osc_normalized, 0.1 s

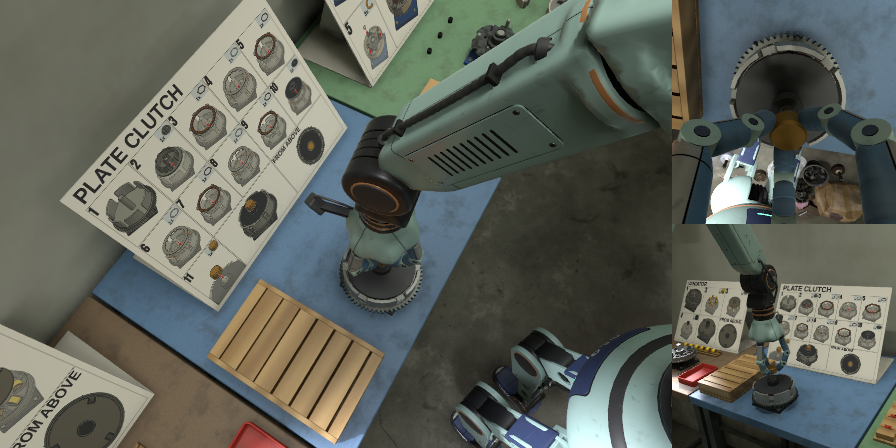R 378 164 109, 0 0 -100, 1 -100 0, 23, tips 0 -16 145, 18 11 146, -18 11 146. Base. Camera 219 334 747, 34 -22 -91, -64 -77 -6

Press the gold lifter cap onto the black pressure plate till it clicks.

[-0.001, -0.002, -0.006, 0.000, 0.000, 0.000, 0.89, 0.000, 0.000, 0.000, 0.000, 0.000, 0.000, 0.000, 0.000, 0.000, 0.000, 0.000, 0.000]
